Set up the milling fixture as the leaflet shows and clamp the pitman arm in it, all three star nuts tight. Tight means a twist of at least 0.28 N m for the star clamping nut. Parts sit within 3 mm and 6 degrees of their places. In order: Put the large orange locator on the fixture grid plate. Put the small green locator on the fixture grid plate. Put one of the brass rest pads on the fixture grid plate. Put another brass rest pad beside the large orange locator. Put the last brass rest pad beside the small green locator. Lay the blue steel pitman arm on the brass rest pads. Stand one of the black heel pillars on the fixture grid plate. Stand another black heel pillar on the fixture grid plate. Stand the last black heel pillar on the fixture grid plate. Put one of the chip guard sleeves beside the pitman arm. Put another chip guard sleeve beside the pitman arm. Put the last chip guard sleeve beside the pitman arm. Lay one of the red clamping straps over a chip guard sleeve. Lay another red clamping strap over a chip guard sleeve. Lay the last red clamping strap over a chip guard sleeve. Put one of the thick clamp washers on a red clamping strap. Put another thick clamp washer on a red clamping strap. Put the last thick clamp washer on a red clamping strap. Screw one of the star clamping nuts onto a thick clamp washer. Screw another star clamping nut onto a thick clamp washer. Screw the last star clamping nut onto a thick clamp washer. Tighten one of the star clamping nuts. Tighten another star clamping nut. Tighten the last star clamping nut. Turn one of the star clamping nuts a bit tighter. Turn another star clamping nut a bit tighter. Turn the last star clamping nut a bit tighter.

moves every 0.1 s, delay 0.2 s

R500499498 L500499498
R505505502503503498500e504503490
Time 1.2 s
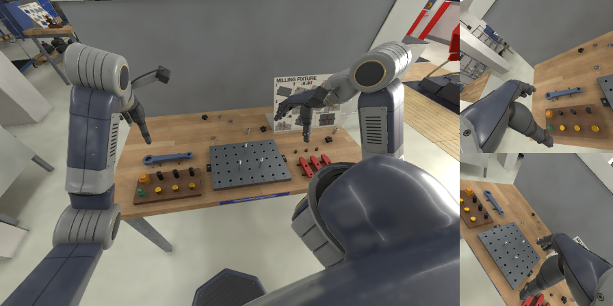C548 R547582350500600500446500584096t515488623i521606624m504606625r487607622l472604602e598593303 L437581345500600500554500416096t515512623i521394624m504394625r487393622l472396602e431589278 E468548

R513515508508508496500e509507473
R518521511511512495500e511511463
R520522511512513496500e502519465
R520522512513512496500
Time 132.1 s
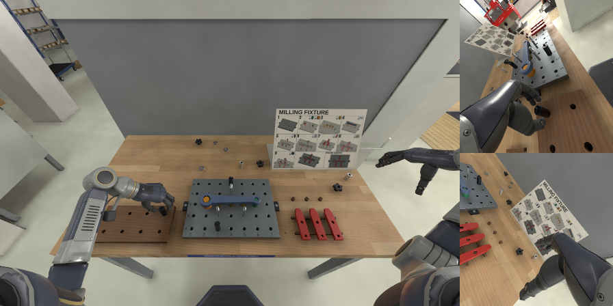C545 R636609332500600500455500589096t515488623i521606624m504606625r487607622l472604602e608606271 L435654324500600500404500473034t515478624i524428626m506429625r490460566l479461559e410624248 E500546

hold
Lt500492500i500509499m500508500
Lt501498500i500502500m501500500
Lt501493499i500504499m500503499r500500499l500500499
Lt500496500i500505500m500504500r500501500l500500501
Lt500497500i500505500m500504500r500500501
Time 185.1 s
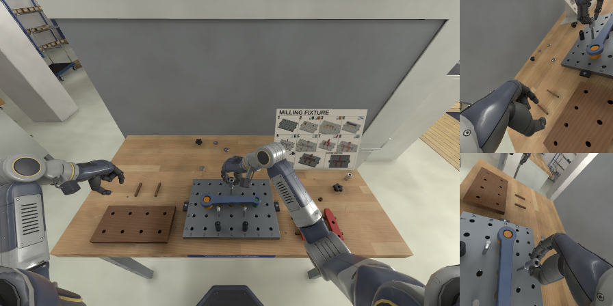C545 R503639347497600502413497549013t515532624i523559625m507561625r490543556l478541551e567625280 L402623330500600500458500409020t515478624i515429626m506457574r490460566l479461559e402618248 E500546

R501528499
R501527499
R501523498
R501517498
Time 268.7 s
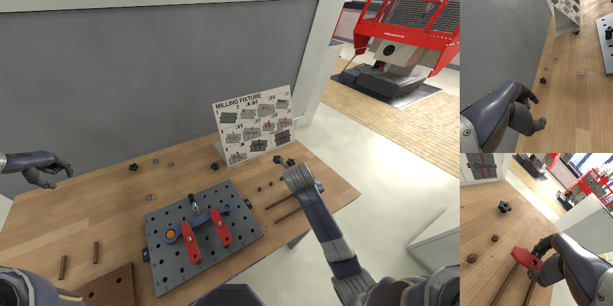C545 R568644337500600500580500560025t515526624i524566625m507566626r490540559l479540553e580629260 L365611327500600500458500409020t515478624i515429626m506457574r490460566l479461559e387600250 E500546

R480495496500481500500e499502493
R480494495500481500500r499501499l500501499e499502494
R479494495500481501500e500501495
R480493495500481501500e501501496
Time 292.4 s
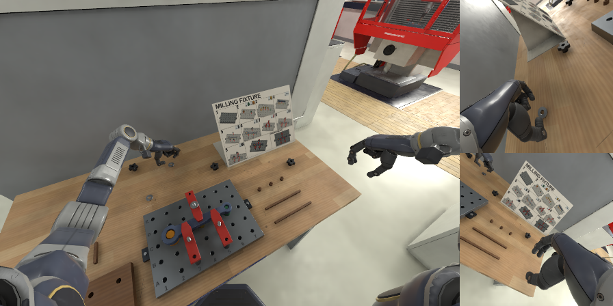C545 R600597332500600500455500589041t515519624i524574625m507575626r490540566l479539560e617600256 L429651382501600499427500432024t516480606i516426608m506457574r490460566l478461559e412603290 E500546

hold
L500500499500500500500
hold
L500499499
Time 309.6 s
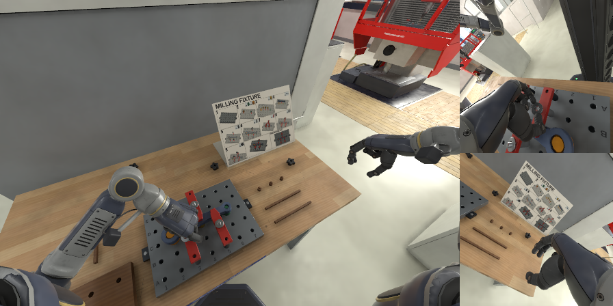C545 R600597333500600500455500589041t515519624i524574625m507575626r490540566l479539560e617600257 L470631292500600500404500529013t517472607i517435608m506455565r490459557l478459552e400616254 E500546

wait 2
L502499499496500502500
L504498499492500504500e494488523
L503499500494500503500e491485519
L501502500498500501500
L501503498e498496502
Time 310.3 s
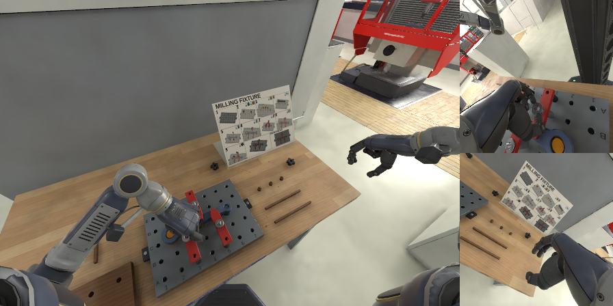C545 R600597333500600500455500589041t515519624i524574625m507575626r490540566l479539560e617599257 L471631292497600493404499529013t517472607i517435608m506455565r490459557l478459552e398612260 E500546

L502503497
L501503498
L500504500
L500506500
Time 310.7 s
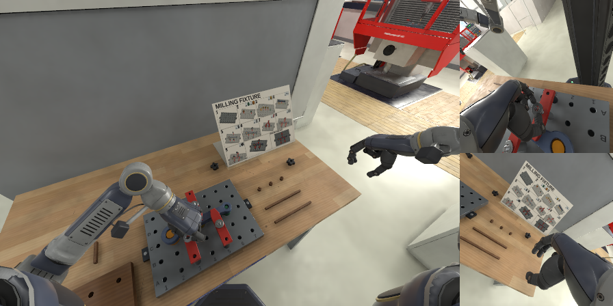C545 R600597332500600500455500589041t515519624i524574625m507575626r490540566l479539560e617600257 L472632292496600492404499529013t517472607i517435608m506455565r490459557l478459552e397611260 E500546

L500506499
L500507499
L500508499
L501508499
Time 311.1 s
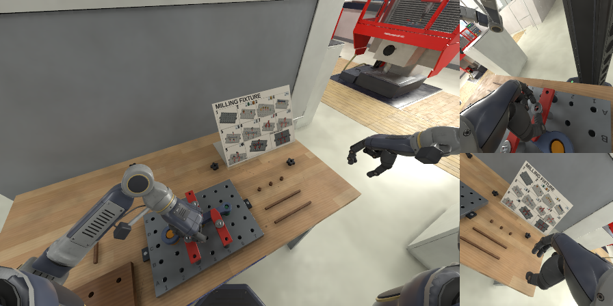C545 R600597333500600500455500589041t515519624i524574625m507575626r490540566l479539560e617600257 L472634292497600492404499529012t517472606i517435607m506455565r490459557l478459552e398612259 E500546

L501506498t499498499i501504498r500499500
L501503498t499498499
hold
hold
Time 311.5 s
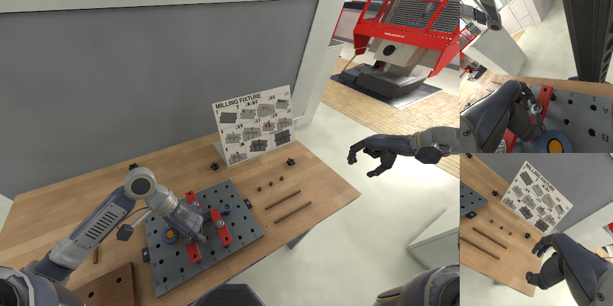C545 R600597332500600500455500589041t515519624i524574625m507575626r490540566l479539560e618600257 L472637292497600492404499529012t517472606i518435607m506455565r490458557l478459552e399613257 E500546

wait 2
L501500498t499499499i500502499
Lt500500499i500501500
L501499498t500502500i500499500
L501498498t500503500i500497500
L501497498t500504500i500495500
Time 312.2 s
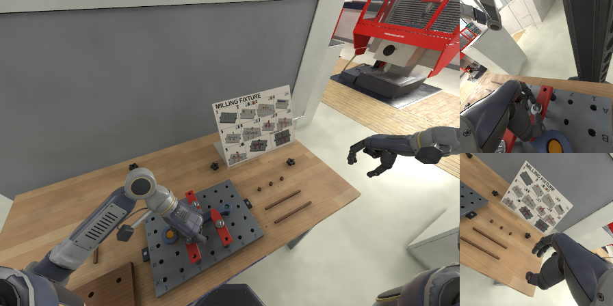C545 R600597332500600500455500589041t515519624i524574625m507575626r490540566l479539560e618600257 L472637292497600492404499529013t517474606i518435607m506455565r490458557l478459552e399613257 E500546

L501496498t499507501i499492500m500501502r500500502l500501502
L500489498t499506500m500501505r500500503l501502503
L499481499t499502500m500501507r500501504l501502503
L500472500m500500506r500500504l501502503
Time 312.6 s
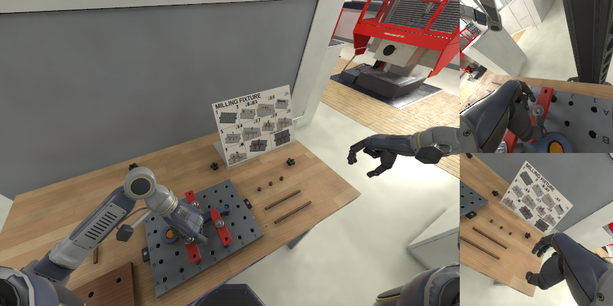C545 R600597332500600500455500589041t515519624i524574625m507575626r490540566l479539560e617600257 L472634292497600492404499529024t516481607i517428607m506456567r490458559l478460554e398612259 E500546

L501469500m500500504l500501503
L500480499r500500502
Lm500500502r500500502l500500502
hold
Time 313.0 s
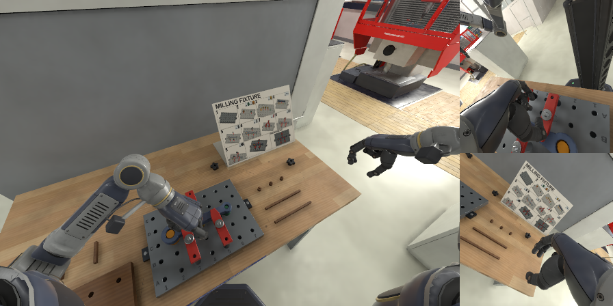C545 R600597332500600500455500589041t515519624i524574625m507575626r490540566l479539560e617600257 L472624292496600492404499529024t516480607i517426607m506456573r490458563l479462557e397608265 E500546

L500500499r500500502l501500502
Lr500501501
Li500500501l500499501
Lt501502504i500496506m500500504
Lt503509513i501487515m499495522
Lt501521517i502475516m498472544
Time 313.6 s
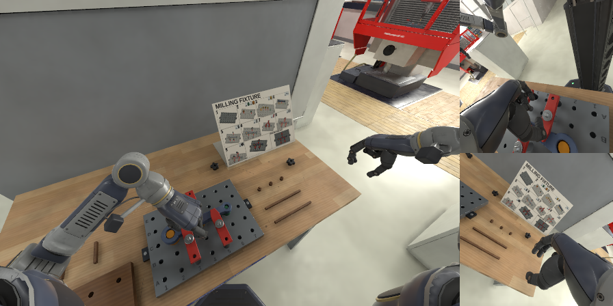C545 R600597332500600500455500589041t515519624i524574625m507575626r490540566l479539560e617600257 L472624292496600492404499529025t516481607i517425609m506456575r490459565l479461560e397608266 E500546

Lt499527511i506475509m497449543r500500501
Lt498522503i505487502m500449526
Li505496500m503464507
Lt499505500i502497500m503482501
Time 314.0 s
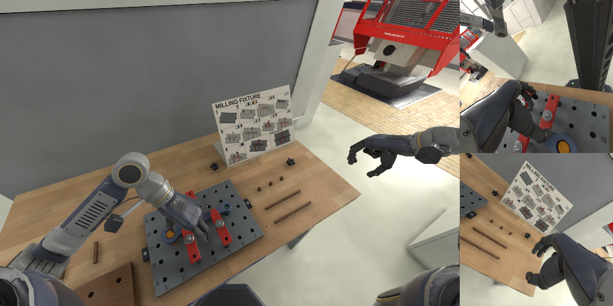C545 R600597332500600500455500589041t515519624i524574625m507575626r490540566l479539560e617600257 L472624292496600492404499529088t516507624i521397625m504411625r490459566l478461560e397608266 E500546

Lt499502500
Lm500497500
L498499500500499500500t500496501i500504501m500504499
L490496508500494501500t500488501i500511500m500512499
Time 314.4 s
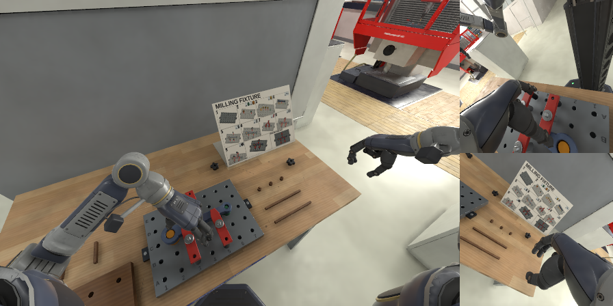C545 R600597332500600500455500589041t515519624i524574625m507575626r490540566l479539560e617600257 L472624292496600492404499529096t515512623i523396625m507394626r490459566l478461560e397608266 E500546

L480494517501488501500i500510500m500511500
L473498524502484501500t500487500i500507499m500513500e490495485
L470503527502482501500t500488500i500509499m500512500e491497483
L469504527501482501500t500487500i500511500m500512500e494499484
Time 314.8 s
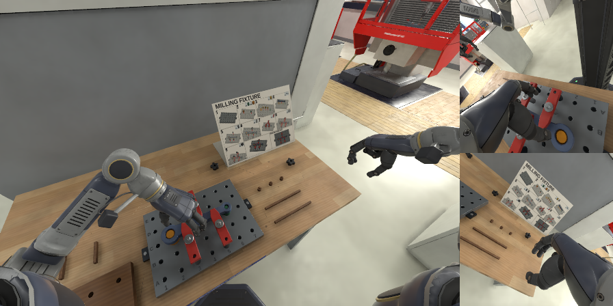C545 R600597332499600500455500589041t515519624i524574625m507575626r490540566l479539560e617600257 L465622299496600492401497514077t515499624i523408626m506407625r490459566l478461560e394607262 E500546

L469504527501482501500t500493500i500510500m500505500e495499486
L470506529502482501500t500495500m500505500
L470507531502482501500i500501500m500502500r500500499
L471506530502482501500t500493500i500502500m500504500r500500497l500500497
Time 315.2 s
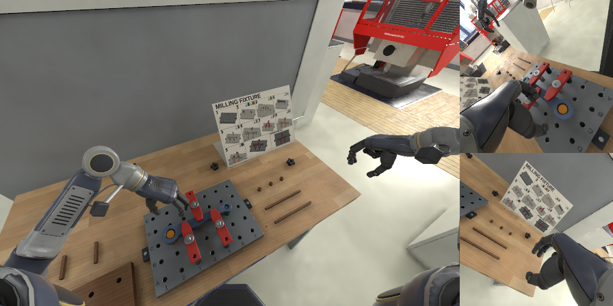C545 R600597332500600500455500589041t515519624i524574625m507575626r490540566l479539560e617600257 L451625311497600493401496486055t515488624i523419625m506417625r490459566l478461560e392607255 E500546

L472505529502482501500t500499500i500501500m500501500r500501500l501500500
L473506528502482501500t500495500i500504500m500503500r500500499l501500499
L473507526502482501500t500502500i501500500m500499500r500500502l500500501
L472506526502482501500m500499500l500500501e497497500
